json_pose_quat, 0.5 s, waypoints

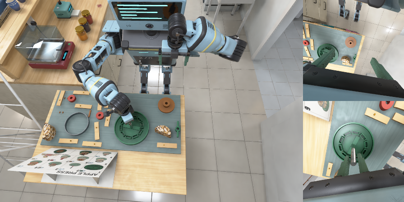R 570 -107 175, -1 -1 -100, -84 -55 1, 25. L 345 123 396, 0 0 -100, 0 100 0, 110. Base. Camera 893 87 1051, -45 -7 -89, -8 100 -4
{"right": {"position": [0.570, -0.107, 0.175], "rotation": [0.004, 0.880, -0.475, -0.002], "gripper": 0.025}, "left": {"position": [0.345, 0.123, 0.396], "rotation": [0.001, 0.000, 1.000, -0.001], "gripper": 0.110}, "base": [0.000, 0.000, 0.000]}

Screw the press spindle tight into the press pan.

{"right": {"position": [0.569, -0.108, 0.175], "rotation": [0.002, 0.996, 0.091, -0.002]}, "left": {"position": [0.343, 0.123, 0.397], "rotation": [0.000, 0.000, 1.000, 0.000]}, "base": [-0.001, 0.000, 0.000]}
